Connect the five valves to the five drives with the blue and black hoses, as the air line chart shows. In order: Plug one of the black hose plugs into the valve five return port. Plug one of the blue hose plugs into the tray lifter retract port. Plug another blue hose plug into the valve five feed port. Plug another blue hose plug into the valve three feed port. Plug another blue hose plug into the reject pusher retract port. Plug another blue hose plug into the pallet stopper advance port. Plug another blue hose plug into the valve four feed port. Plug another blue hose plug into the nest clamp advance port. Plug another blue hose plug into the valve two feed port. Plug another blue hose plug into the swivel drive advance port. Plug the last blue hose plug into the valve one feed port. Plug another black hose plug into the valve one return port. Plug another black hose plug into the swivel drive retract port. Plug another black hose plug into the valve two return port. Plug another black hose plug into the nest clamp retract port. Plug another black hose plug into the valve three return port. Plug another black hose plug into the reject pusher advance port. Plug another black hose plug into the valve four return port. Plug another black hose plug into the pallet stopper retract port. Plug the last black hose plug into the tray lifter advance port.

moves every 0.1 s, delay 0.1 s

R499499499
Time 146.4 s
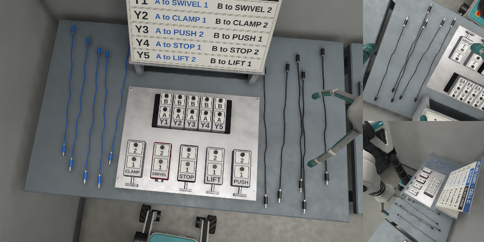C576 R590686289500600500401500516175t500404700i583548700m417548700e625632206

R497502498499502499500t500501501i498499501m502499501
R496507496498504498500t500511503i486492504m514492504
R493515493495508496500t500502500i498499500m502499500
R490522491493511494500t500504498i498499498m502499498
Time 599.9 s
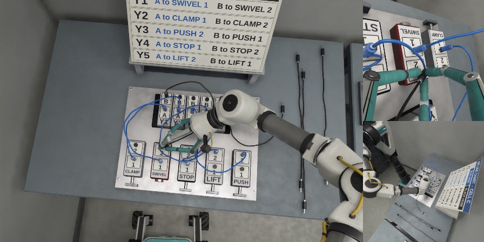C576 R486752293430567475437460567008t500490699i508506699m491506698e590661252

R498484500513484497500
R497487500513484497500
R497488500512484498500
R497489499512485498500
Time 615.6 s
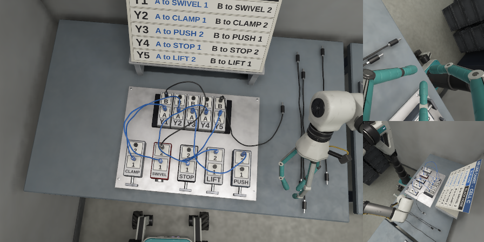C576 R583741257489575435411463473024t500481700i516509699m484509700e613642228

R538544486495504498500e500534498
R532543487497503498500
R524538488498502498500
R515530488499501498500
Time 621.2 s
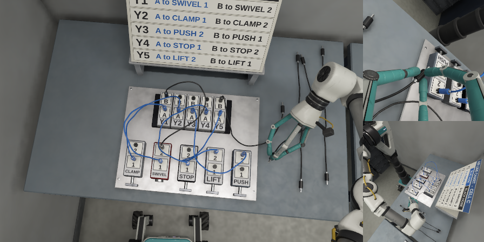C576 R569750285456565439411462524010t500487699i508504698m489506699e596664246

R466509510500508500500
R471508504500506500500
R478505501t500504498m502498499
R487502500501503500500
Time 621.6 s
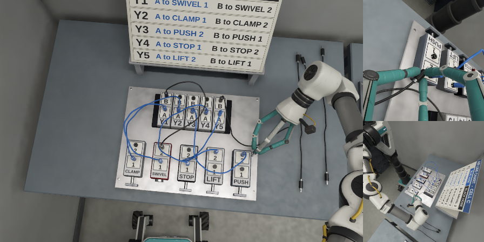C576 R558753289451565442413462531010t500487699i508504698m489506699e592667249

hold
hold
hold
hold
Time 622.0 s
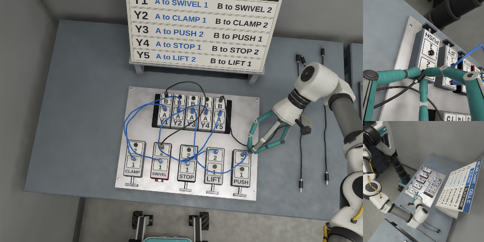C576 R556754290450566444413462533009t500488698i508504698m489507699e593668248

Rt500502500m504496499
hold
hold
hold
R499501497
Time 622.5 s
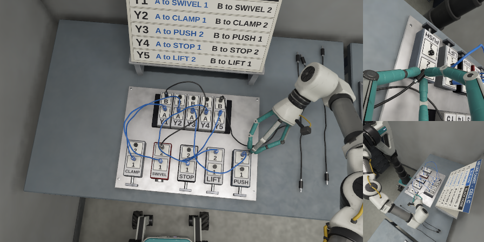C576 R556754290450566444414462533009t500487699i508504698m489506699e593668248

R499503496
R498505496
R498505497
R498504498
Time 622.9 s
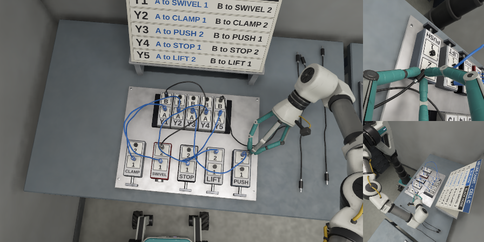C576 R556755289450566444414462533009t500487699i508504698m489506699e593668248

R499504498m502498499
R499504498t500501500m501499500
R498504497t500499500m499500500
Rt500498500i501501500m497500500
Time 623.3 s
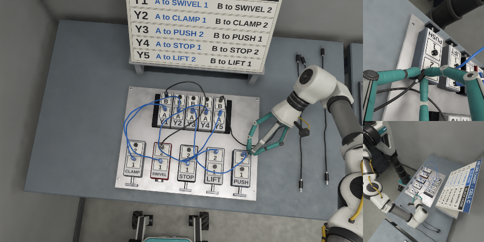C576 R556757289450566444414462533009t500487699i508504698m491507699e592669248

Rt500498500i502501500
Rm495500501
R498501498t500499500
Rm493500502
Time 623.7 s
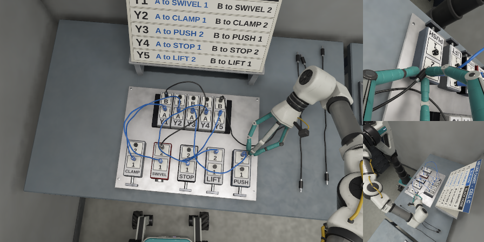C576 R556757289450566444414462533012t500485699i510505698m492508698e592670248

Rm492500503
Rt500501500m491499503
Rm490499503
R499500498i500501500m488500503
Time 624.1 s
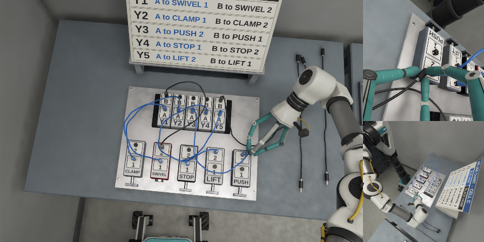C576 R556757289450566444414462533012t500485699i511505698m492508698e592670248

R499498498m487500504
Rt500500499m486500504
Rm485500504
Ri500499500m486499503
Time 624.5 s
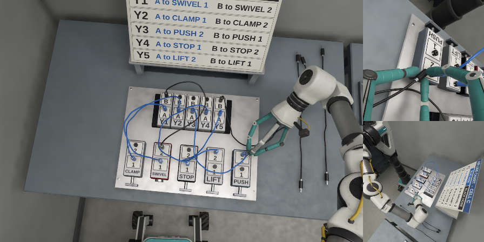C576 R556757289450565444414462533013t500485699i511506698m490508699e592670248

R498501499t500500501m486500503
Rm485500503
hold
Rm484500504
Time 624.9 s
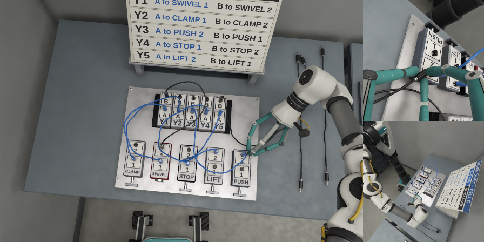C576 R556757289450565444414462533013t500484699i511505698m490507698e592670248

Rm483500504
hold
Rm482500504
Rm481501504
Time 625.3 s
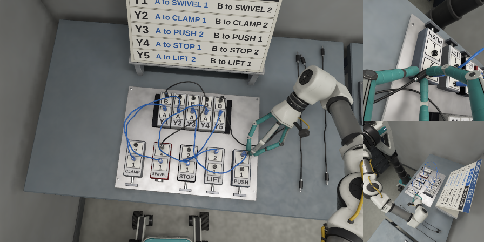C576 R556757289450565444414462533013t500484699i511505698m490507698e592670248

hold
Rm480501504
Rm479501504
R499500498500504499500
R500499498500508499500m478501504
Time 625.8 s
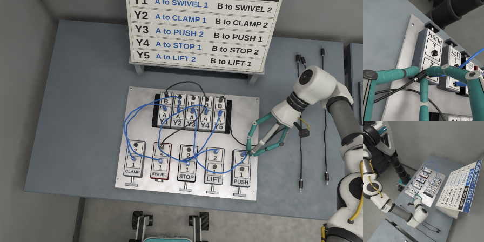C576 R556757288450565444414462533014t500485699i511505698m490507698e592670248

R501498498500513499500m478502504
R501499499500515500500m479501504
R500499499500512500500i500501500m509501499
R500500498500508500500i502502501m512502497
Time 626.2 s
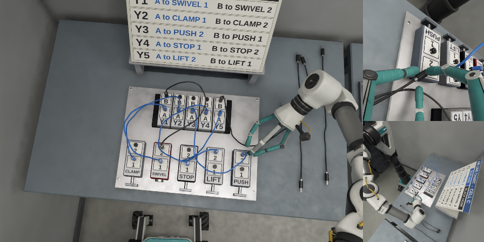C576 R556757289444566450418463543027t500485699i511505698m468508702e597669244

R499502498t500505498i497499499m516498495
Rm510498496
R499501498t500504499i496498499m505499498
Rt500501500m501500500
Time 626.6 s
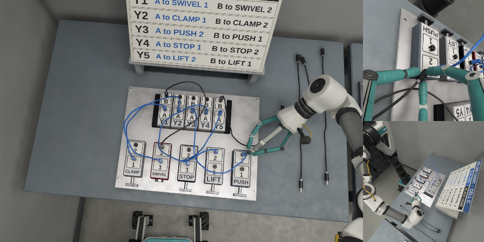C576 R556758289440565454421463549013t500488698i510506698m486508698e599669241

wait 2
R499499499t500499501i499499501m498501501
R500498500i500499501
Ri500500501m497501501
R500498500t500499500
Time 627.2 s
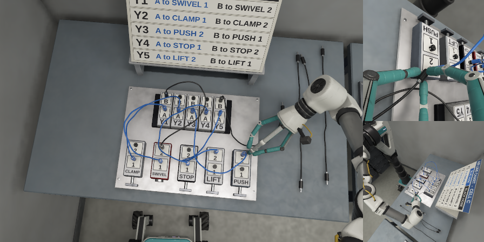C576 R556758289440565454421462549015t500488699i511506699m485509699e599669241

Rt500498500i501501500
Rt500496500i503501500m500500501
Rt500496500i504502500m501500500
R499499499m501500500
